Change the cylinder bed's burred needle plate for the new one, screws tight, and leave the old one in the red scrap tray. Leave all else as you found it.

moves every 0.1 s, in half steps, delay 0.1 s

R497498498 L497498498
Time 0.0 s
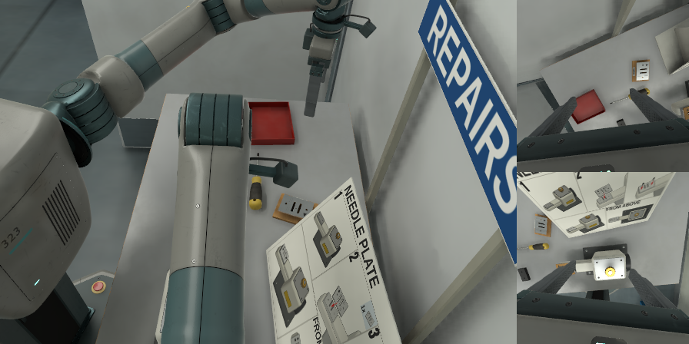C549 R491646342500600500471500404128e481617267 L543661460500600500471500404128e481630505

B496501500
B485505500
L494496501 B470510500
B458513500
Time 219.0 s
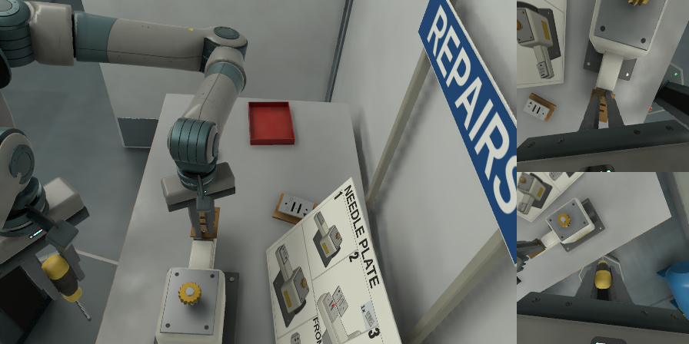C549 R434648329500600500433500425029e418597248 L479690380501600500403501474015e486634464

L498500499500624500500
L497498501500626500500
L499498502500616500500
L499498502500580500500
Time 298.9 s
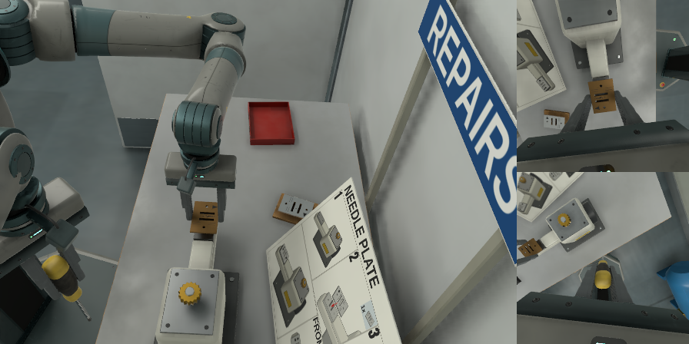C549 R434648329500600500433500425029e418596248 L480687387500600500400500505056e485630471

hold
L500494507
L501494513
L505490525
L507488536
L513484552
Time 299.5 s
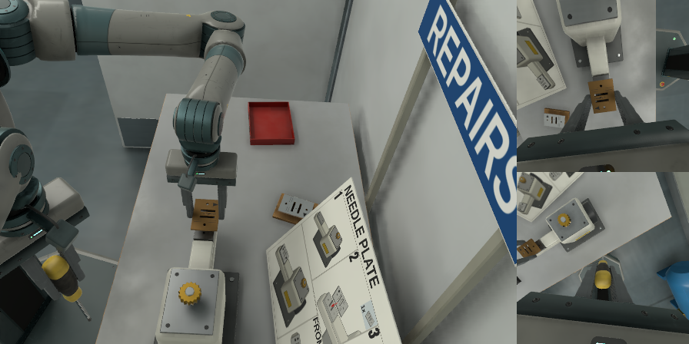C549 R434648329500600500433500425029e418596248 L480686389500600500400500505056e485629473

L517482564
L522482575
L525484582
L527492585
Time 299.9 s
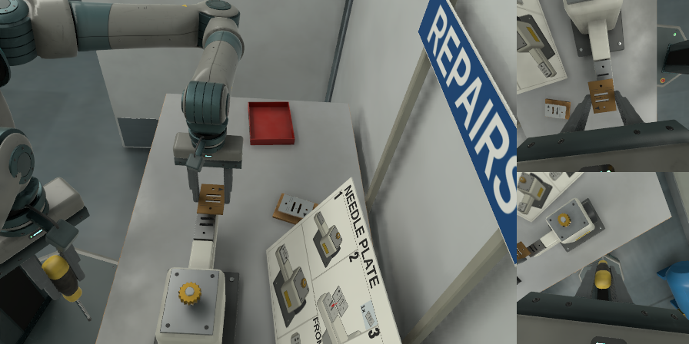C549 R434648329500600500433500425029e418596248 L484684399500600500400500506056e481627483

L530498588501498498500
L530504588e460488574
L530506588501496498500
L530506585
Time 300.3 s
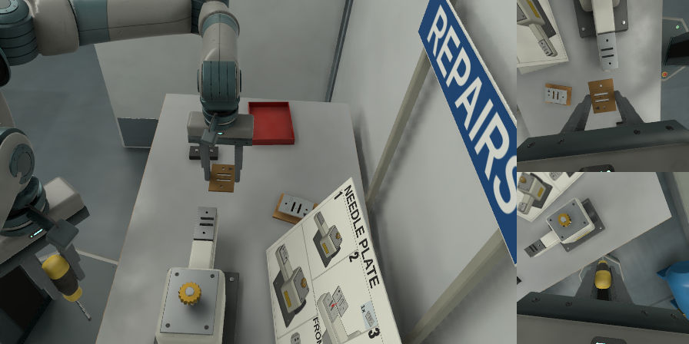C549 R434648329500600500433500425029e418596248 L489683414500600500400500505056e475626497

L529506582500496500500
L529508582
L532510582
L533508584501498498500
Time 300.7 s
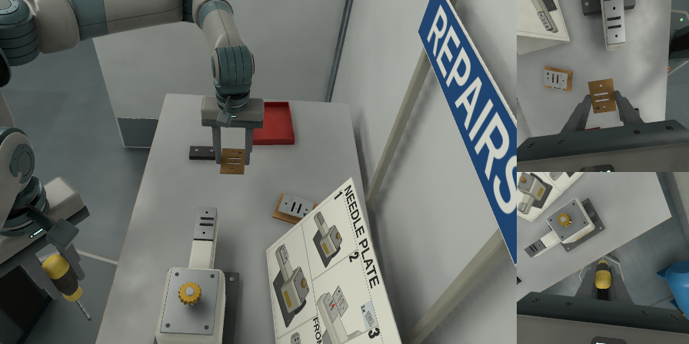C549 R434648329500600500433500425029e418596248 L494685428500600500400500503056e467624509

L532508589501496498500
L530510588
L529510587
L530510585500498500500
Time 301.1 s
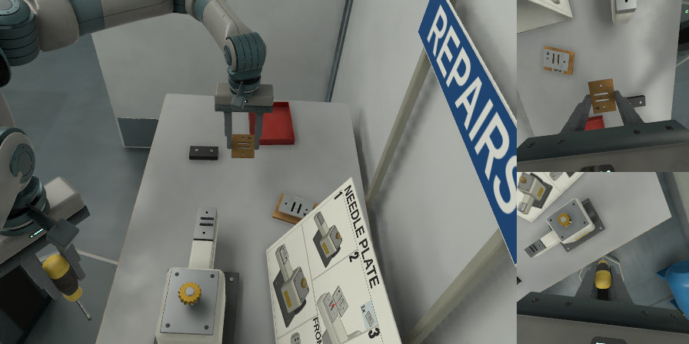C549 R435648329500600500433500425029e418596248 L500687443500600500400500501056e459623518

L529508587500496500500
L532508586
L533508584501496498500
L531510583e473490523
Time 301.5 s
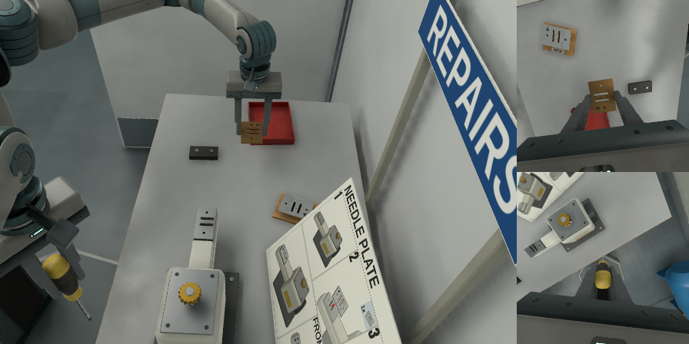C549 R435648329500600500433500425029e418597248 L506689458499600500400499500056e452622525

L529514582e479492517
L531514583501498498500e479492517
L531514583501496498500
L532514582
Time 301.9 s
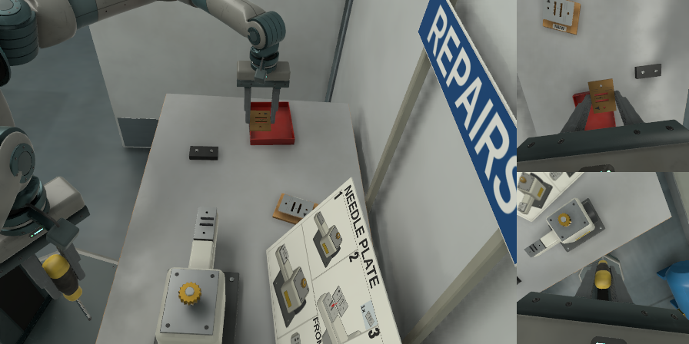C549 R434648329500600500433500425029e418597248 L512692473500600500400500499056e447621528

L528520577
L523534566501498498500
L517548554
L512558539
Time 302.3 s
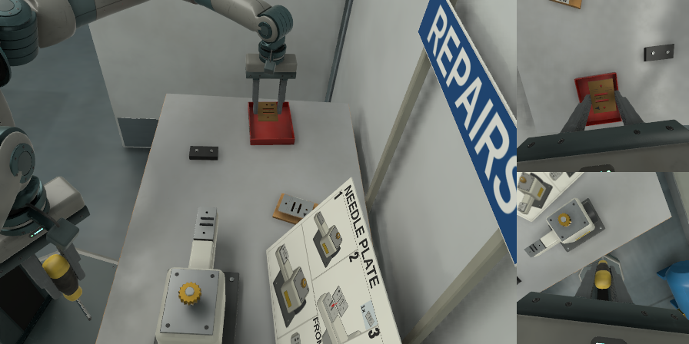C549 R435648329500600500433500425029e418597248 L517696486500600500400500497056e444621531

L509564530
L506558521
L503550517
L502534511
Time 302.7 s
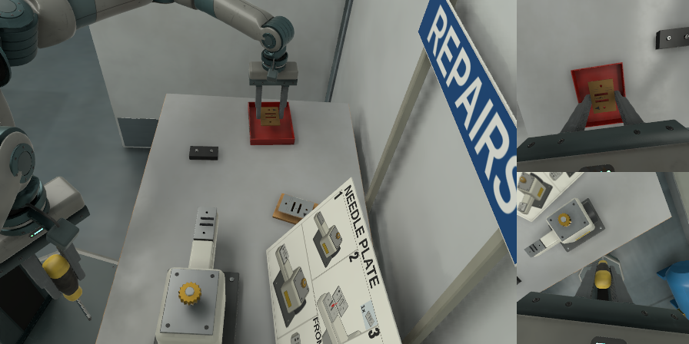C549 R435648329500600500433500425029e418597248 L520707492500600500400500496056e444624530

L501520506500500500500
hold
hold
L498498499
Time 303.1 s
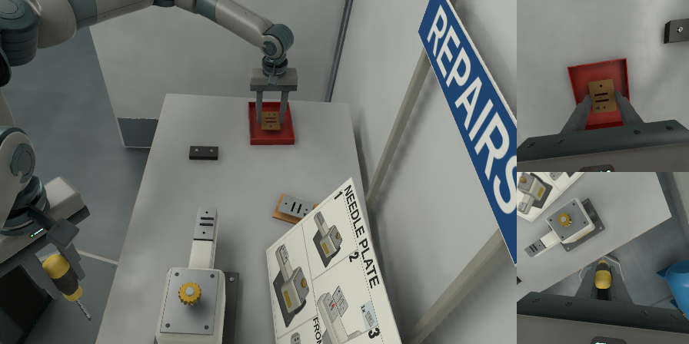C549 R435648329500600500433500425029e418597248 L520712494500600500400500496056e445626530

hold
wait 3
L498494496
hold
hold
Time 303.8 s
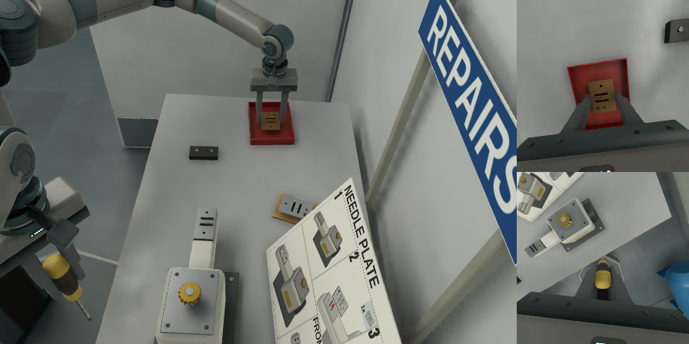C549 R435648329500600500433500425029e418597248 L520713494500600500400500496056e445626530

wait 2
L497500501
L497504501
L496506499
L497506498
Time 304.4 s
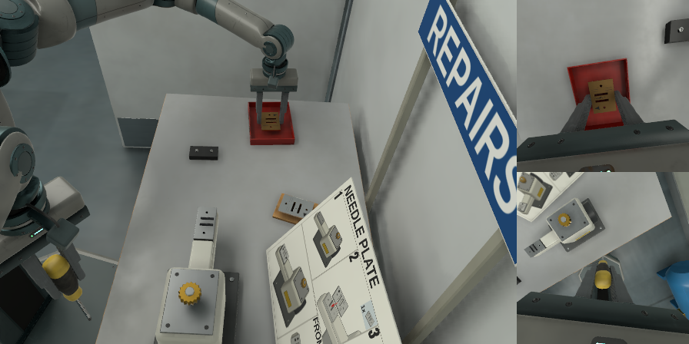C549 R435648329500600500433500425029e418597248 L520713494500600500400500496056e445626530

L497506498
L497506498
L498504499
hold
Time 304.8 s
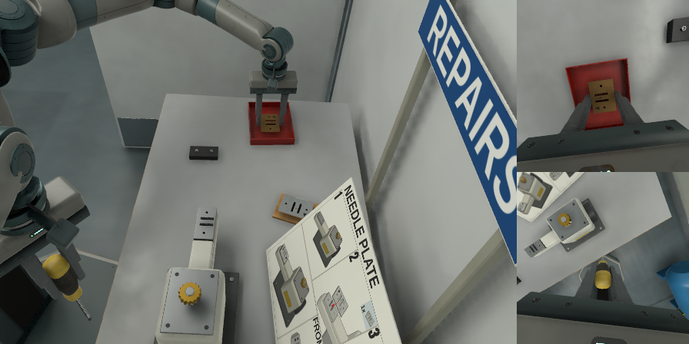C549 R435648329500600500433500425029e418597248 L520715494500600500400500496056e445626529

L498500499
hold
hold
L498498499
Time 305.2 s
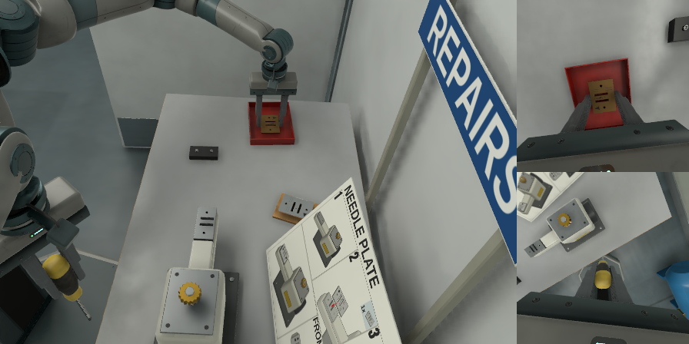C549 R435648329500600500433500425029e418597248 L520716494500600500400500496056e445627529

L498500499
hold
L497500498
hold
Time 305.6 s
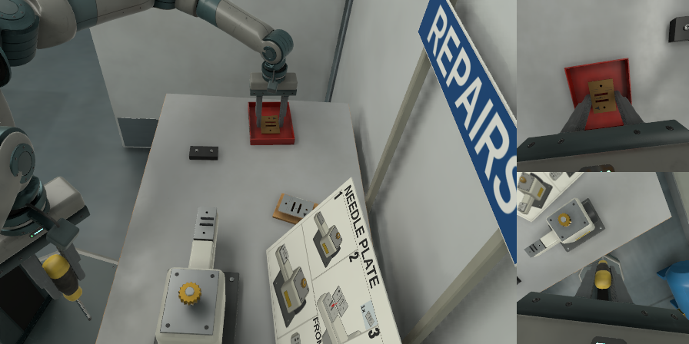C549 R435648329500600500433500425029e418597248 L520716494500600500400500496056e445627529

L498500499
hold
hold
L498498499
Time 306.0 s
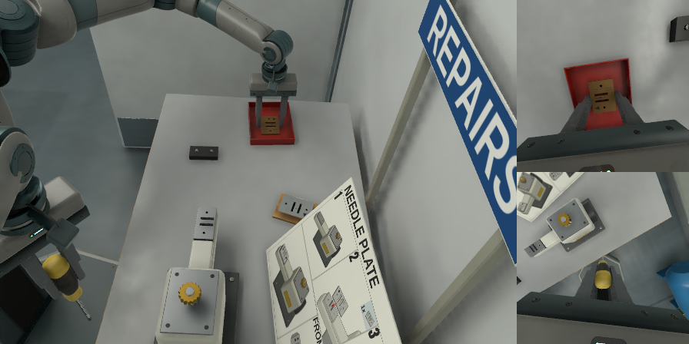C549 R435648329500600500433500425029e418597248 L520717494500600500400500496056e445627529

hold
L496500499
hold
L498496499
L498496499
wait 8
L497496498500500500516
hold
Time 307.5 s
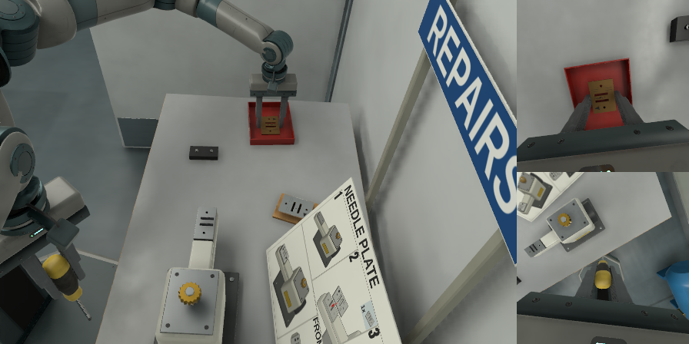C549 R435648329500600500433500425029e418597248 L520717494500600500400500496056e445627529

hold
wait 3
L497490501
L497482501
L498466499
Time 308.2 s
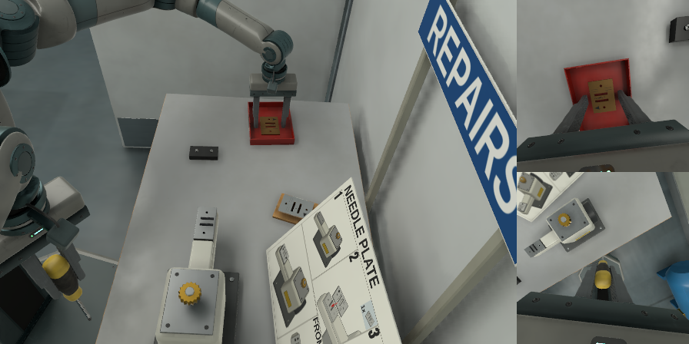C549 R435648329500600500433500425029e418597248 L520716494500600500400500496072e445627529

L498452496500500500503
L499438494500502500500
L501430491500504500500
L502442482500514500500
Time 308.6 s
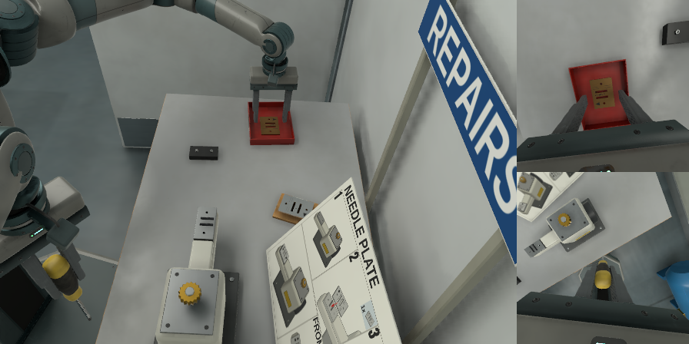C549 R435648329500600500433500425029e418597248 L520710493500600500400500496075e444625530

L504458472500524500500
L506478463500532500500
L509488458500536500500
L508494455500538500500
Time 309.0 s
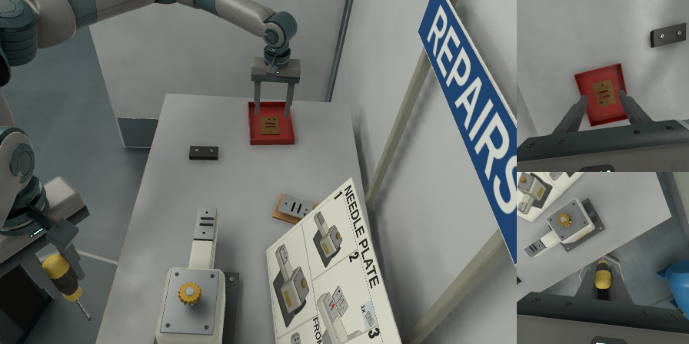C549 R434648329500600500433500425029e418597248 L521702489500600500400500508075e446624529

L506496456500540500500
L506496456500540500500
L506494456500540500500
L507494457500538500500
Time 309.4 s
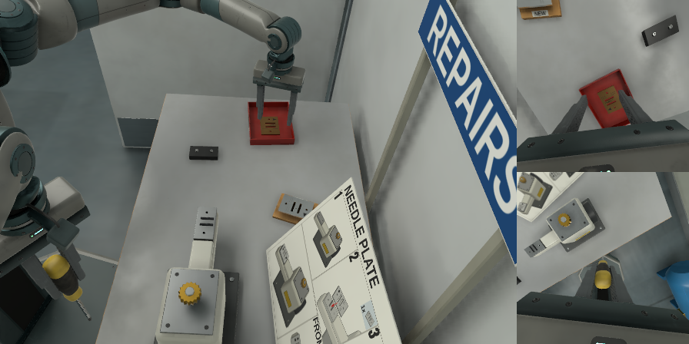C549 R435648329500600500433500425029e418597248 L522701482500600500405500531075e450625526

L510496456500540500500
L510496456501540498500
L507496457501540498500e529500474
L506496456500538500500
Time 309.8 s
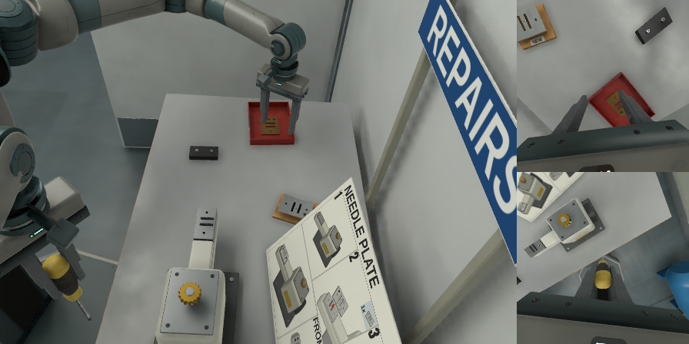C549 R435648329500600500433500425029e418596248 L524701476500600500413500550075e454626522

L507494454500538500500
L507496454500538500500
L507496454500540500500
L507498454500540500500
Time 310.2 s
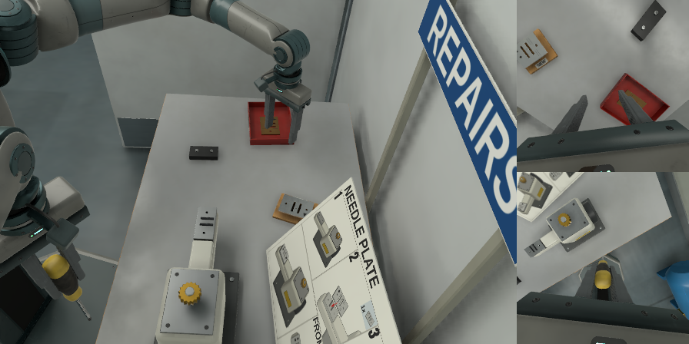C549 R435648329500600500433500425029e418596248 L526701467500600500429500571075e458626518

L508498452498540499500
L507496454498538499500
L505496453500538500500
L505494453500538500500
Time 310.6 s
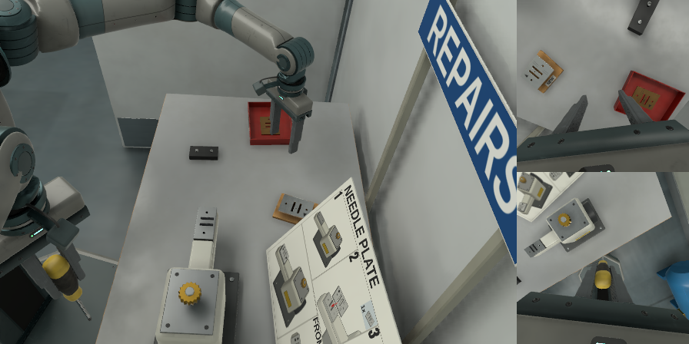C549 R435648329500600500433500425029e418596248 L527701459500600500448500586075e462627514

L505494453500540500500
L507494454500540500500
L508496452501540498500
L511496452501538498500
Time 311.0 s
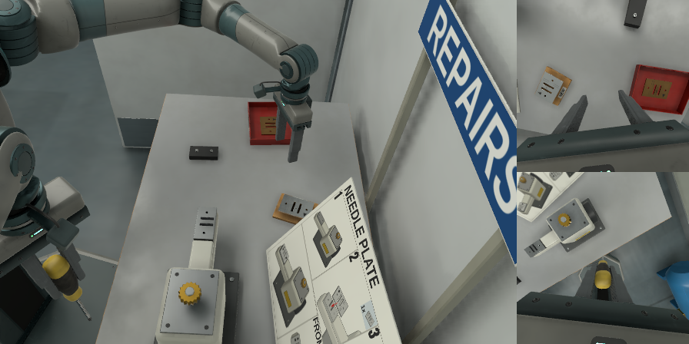C549 R435648329500600500433500425029e418596248 L529700451500600500470500595075e466628509

L509498451500538500500
L509496453500538500500
L507496454498540499500
L507498447498538499500e527498460
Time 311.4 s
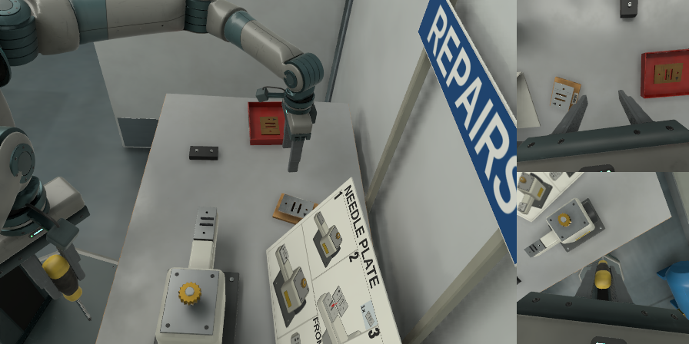C549 R435648329500600500433500425029e418596248 L531700443500600500493500600075e470629503

L506502434500538500500
L505508417500536500500
L501516402500534500500
L501520402500530500500
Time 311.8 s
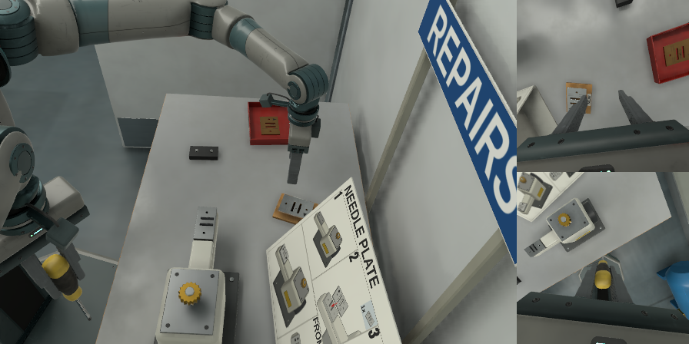C549 R434648329500600500433500425029e418596248 L532701433500600500516500599075e475629496

L501522409499526497500
L502524429499520497500
L500526450498514499500
L500522471500508500500
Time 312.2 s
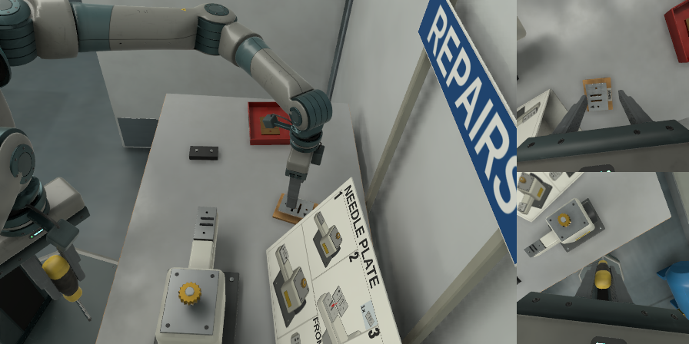C549 R435648329500600500433500425029e419596248 L532704419500600500530500595075e480632484

L500518486500504500500
hold
hold
hold
